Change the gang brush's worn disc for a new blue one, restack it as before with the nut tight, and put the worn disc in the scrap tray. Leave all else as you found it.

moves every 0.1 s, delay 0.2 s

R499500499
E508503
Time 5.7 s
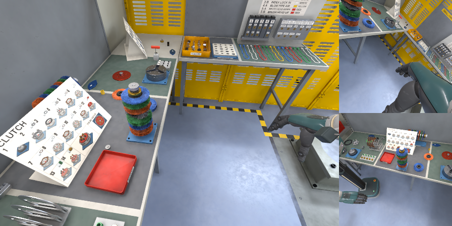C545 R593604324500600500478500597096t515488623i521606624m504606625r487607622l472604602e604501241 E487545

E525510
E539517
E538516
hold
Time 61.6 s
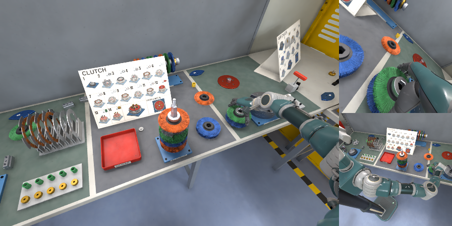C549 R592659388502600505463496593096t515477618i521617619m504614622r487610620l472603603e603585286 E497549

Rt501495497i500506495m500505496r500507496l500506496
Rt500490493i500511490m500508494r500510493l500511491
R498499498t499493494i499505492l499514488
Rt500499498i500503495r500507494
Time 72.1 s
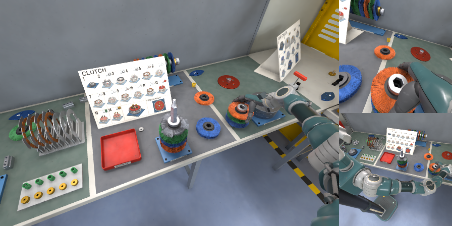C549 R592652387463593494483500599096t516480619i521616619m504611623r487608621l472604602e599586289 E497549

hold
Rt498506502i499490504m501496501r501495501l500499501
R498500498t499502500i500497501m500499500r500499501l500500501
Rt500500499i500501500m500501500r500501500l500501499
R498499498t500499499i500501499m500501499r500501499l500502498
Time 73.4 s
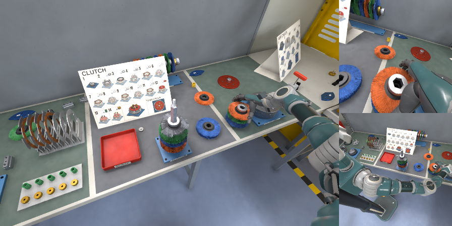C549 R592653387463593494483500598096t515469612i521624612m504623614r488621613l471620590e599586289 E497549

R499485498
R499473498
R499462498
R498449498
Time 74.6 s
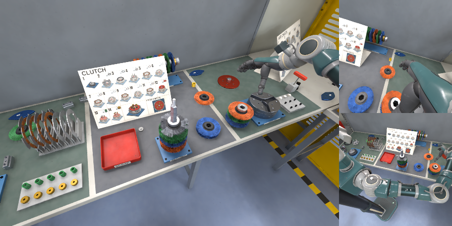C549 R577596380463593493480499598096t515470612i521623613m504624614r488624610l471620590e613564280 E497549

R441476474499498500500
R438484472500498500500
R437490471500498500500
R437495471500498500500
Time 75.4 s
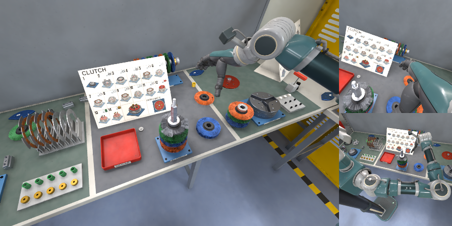C549 R526584357465593491475500597096t515470612i521623613m504624614r488624610l471620590e610560286 E497549

R453504478
R470509486
R485514492
R495510496
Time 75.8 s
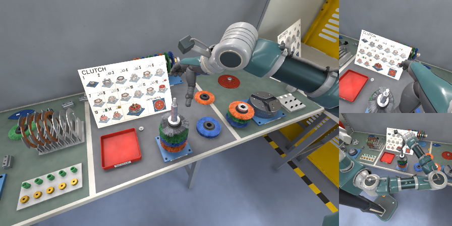C549 R506585348465593490473500596096t515470612i521623613m504624614r488624610l471620590e603559294 E497549

hold
hold
hold
hold
R499500499
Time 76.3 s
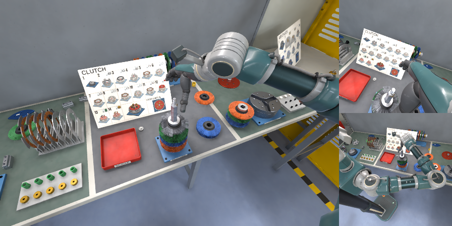C549 R505588348465593490473501596096t515470612i521623613m504624614r488624610l471620590e603560295 E497549

hold
R499501499
hold
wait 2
R499510498
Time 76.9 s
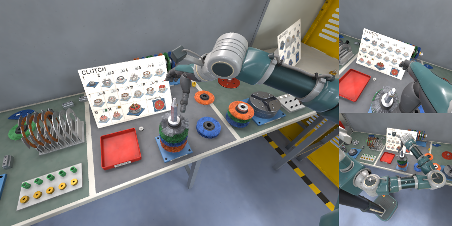C549 R505589348465593490473501596096t515470612i521623613m504624614r488624610l471620590e603560294 E497549

R499523498501500501500
R499536498
R499542498
R499546498
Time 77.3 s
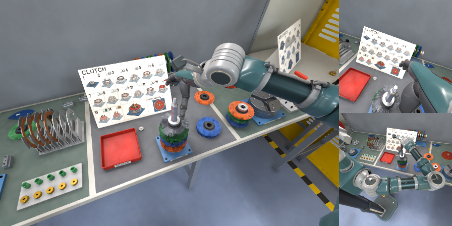C549 R505598348464593490473500596096t515470612i521623613m504624614r488624610l471620590e603565293 E497549

R499546499e499518495
R498546499500500500500e500516495
R498544498
R499536497
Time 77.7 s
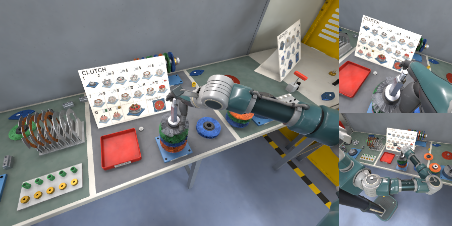C549 R505619348464593490473500596096t515470612i521623613m504624614r488624610l471620590e603574291 E497549

R499525498
R498513498
hold
hold
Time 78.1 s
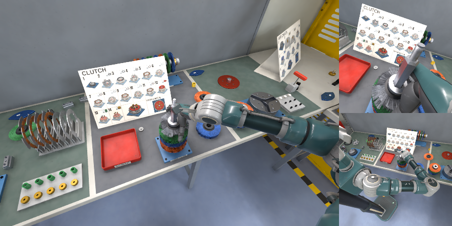C549 R505630348464593490473500596096t515470612i521623613m504624614r488624610l471620590e602579290 E497549

Rt500502501i500496502m500498502r500498502l501497503
Rt500507505i500491507m500492506r500492506l501492507
Rt500511507i500488508m500488508r500488508l501488510
Ri500488508m500488508r500488508l500489509
Rt500502502i500500499m500488506r500488506
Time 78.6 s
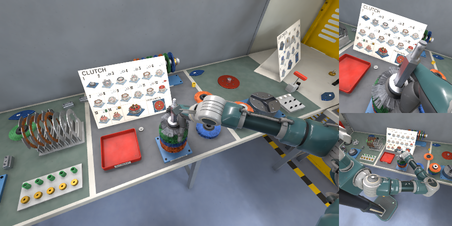C549 R505630348464593490473500596096t515472614i521620616m504621616r488621613l472616593e602579290 E497549

Rt500499498i499493502m500501498r500497502l500499501
Rt500505501i499490503m500501497
Rt500511504i499489504m501500498
Rm501498500r500499500
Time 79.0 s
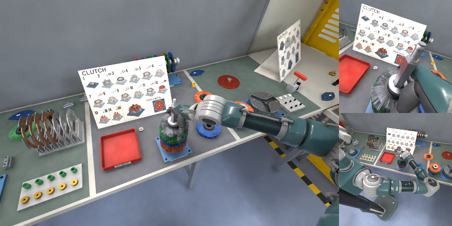C549 R505630348464593491473499596096t515476616i521615619m504613621r488610620l472605602e602579290 E497549

Rt500511503i499487505m500494502r500496501l500498501
Rt500509503i499486506
Rt499508502i499485506m500494502r501497501
Rm501494502
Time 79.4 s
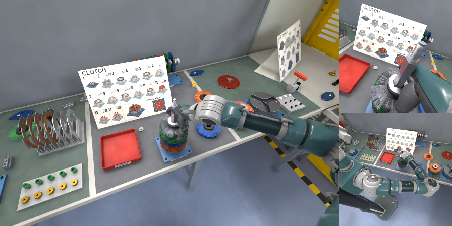C549 R505630348464593490473500596096t516481619i521616619m504614621r487610620l472604602e602579290 E497549

R498500497
R498495497
R498486497
R498473497
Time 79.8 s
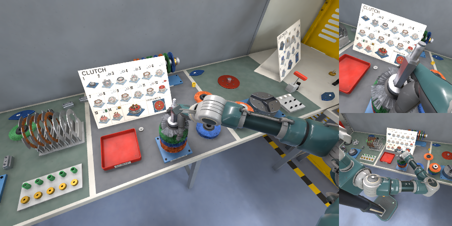C549 R505630348464593490473500596096t515481619i521616619m504613621r487610620l472603603e602579290 E497549

R498462498
R498454498e503478504
R499449498
R499447498t498508502r501497501
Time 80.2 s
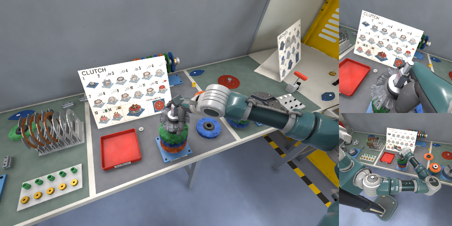C549 R505616347464593490473500596096t515481619i521615619m504613622r487610620l472603603e603573291 E497549

R498447498
R495448498
R488453499500502499500e490479513
R469467499500506499500e475482525
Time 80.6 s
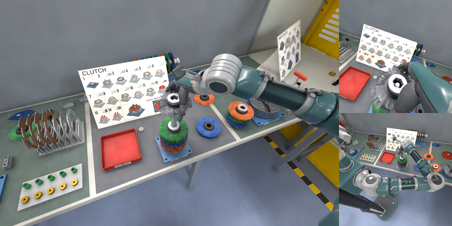C549 R504594347464593490473500596096t515481619i521615619m504613622r488609620l472603603e603564294 E497549

R448483497501509500500e461489534
R435497495501511500500t497507502e445494539
R431504494501513500500e438497537
R433512493501513500500e435502531
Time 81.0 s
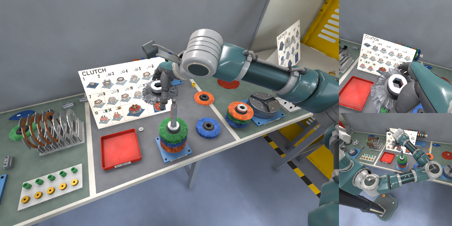C549 R485585346463593494485500599096t515480619i521615619m504613622r488609620l472603603e586559307 E497549

R436519493501513501500e432506524
R441529494501513501500
R445538494500512500500
R453547495500511500500
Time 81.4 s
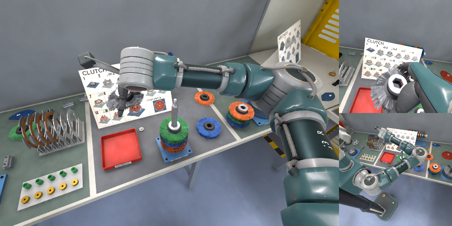C549 R461591344463593501502500600096t515480619i522615620m504613622r488609620l472603603e564558317 E497549

R462555495501510500500t497508502m502496501l499501499e456528498
R473561496501508501500e467530494
R481564497501507501500e475534491
R490567498500506500500e482536489
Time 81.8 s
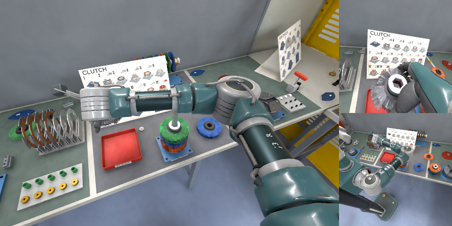C549 R441617343464593507519500598096t515480619i522615620m504613622r488609620l472602603e537572318 E497549

R495567498500505500500e487537487
R499561498
R501553498500503500500e496539483
R501539499e498537482
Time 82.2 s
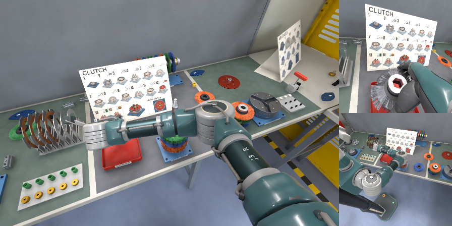C549 R438645343464593510526500596096t515480619i522615620m504613622r488609620l472602604e530587312 E497549

R501526498e499529484
R501513499500501500500e500515491
hold
hold
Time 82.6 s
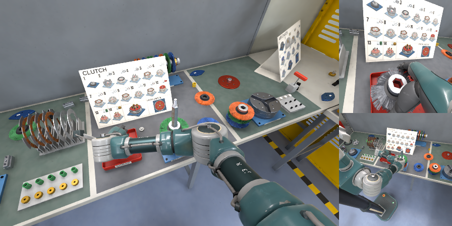C549 R438658343465593511529500596096t515480619i522615620m504613622r488609620l472602603e530600306 E497549

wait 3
R501499499
hold
R501499499
hold
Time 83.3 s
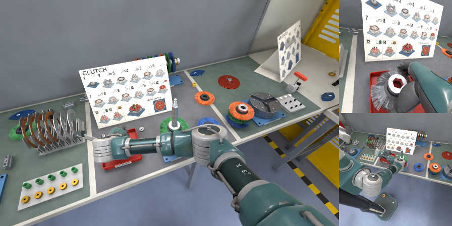C549 R439658343465593511529500596096t515480619i522615620m504613622r488609620l472602603e530600306 E497549

hold
R505506497
R509513495501501501500
R508518496500501500500
R503519498
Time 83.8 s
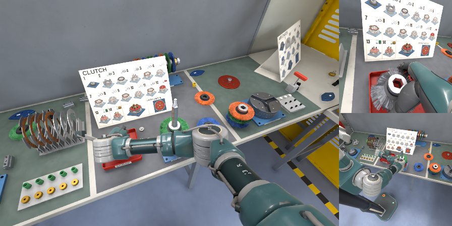C549 R440660343465593511529500596096t515480619i522615620m504613622r488609620l472602603e532601306 E497549

R500517499500500498500t498507502i498486505m500496501r500497501l500501499
R499512499499500497500
R499506499
R499501498500500499500
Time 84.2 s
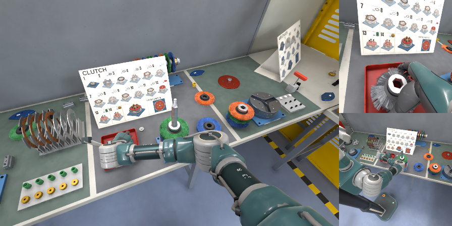C549 R442667342466594511530500595096t515480619i521615620m504613622r488609620l472602604e530604303 E497549

hold
hold
Rt497506502i499489504m501497500
Rt498502501i500497502m500499500r500499500l500501500
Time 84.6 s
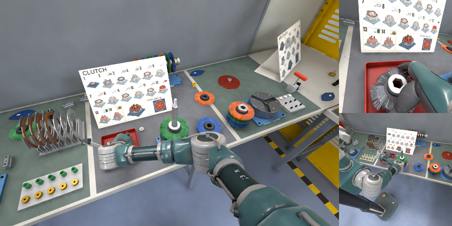C549 R441668342468594510530500595096t515480619i521615620m504613622r488609620l472602604e530604303 E497549

Rt500500499i500501500m500501500r500501500
Rt500499499i500501499m500501499r500502499l500501499
Rt500498499i500501499m500502499r500502499l500501499
Rt501498499i500502498m500503498r500502498l500502499
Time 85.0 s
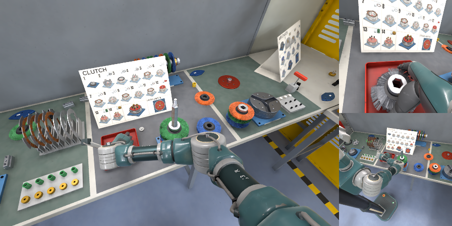C549 R441668342468594510530500595096t515478618i522617619m503614621r488611620l472602603e530604303 E497549

Rt504495497i500505496m500506496r500507495l500506497
Rt502496497m500505496r500508494l500509493
Rt498498498i499502498r500508495l500512491
Rt497500499
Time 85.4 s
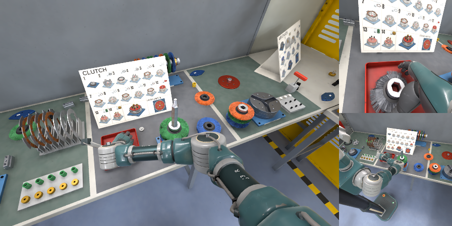C549 R441668342468594510530500595096t517474616i522620616m503619618r487615616l472607601e530604303 E497549

hold
hold
hold
hold
R500493499t500504503i500493505m501494504r500494504l500495505e502506496
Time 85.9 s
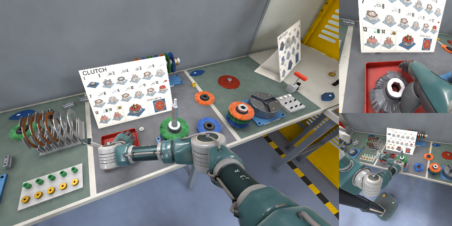C549 R441668342468594510530500595096t515474615i521621615m503621616r487621612l472616593e530604303 E497549

R500485499500500499500t500511507i500488508m501489507r500489507l500489508e503507495
R499479500499499496500t500511507i500486508m500488507r500488508l500489508e499498501
R498478500499497493500i500485506m500488505r500488505l500491506
R497482500498495490500t500505502i500486503m500488502r500488502l500491505
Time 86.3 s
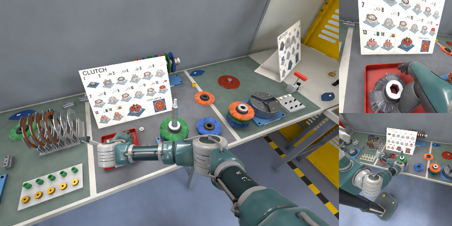C549 R442663342470595509529500596096t515483621i521610622m504611623r487612619l473604602e530605303 E497549

R497487500497494487500t500508503m500489501r500489501l500491504
R497489500497494486500t500512502i500491500m500488500r500488500l500492504
R497489500497495487500i500489500m500488500r500488500l500493503
R498491500497495489500t500508500i500490500m500489500r500489500l500493502
